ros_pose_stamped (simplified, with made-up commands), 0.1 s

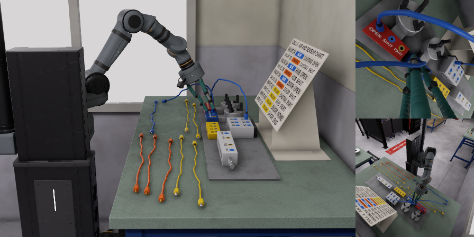R 342 -572 924, -1 -49 -87, -1 -87 49, 28. Base. Camera -1540 -414 1444, 96 -1 -29, -1 -100 -1
pose: {position: {x: 0.3423, y: -0.5725, z: 0.9241}, orientation: {x: 0.968, y: -0.005, z: -0.003, w: 0.251}}
gripper: {position: 0.0284}
base: {forward: 0.0000, left: 0.0000, turn_left: 0.000}

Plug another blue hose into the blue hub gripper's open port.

pose: {position: {x: 0.3423, y: -0.5674, z: 0.9258}, orientation: {x: 0.968, y: -0.005, z: -0.003, w: 0.250}}
gripper: {position: 0.0286}
base: {forward: 0.0001, left: 0.0000, turn_left: 0.000}
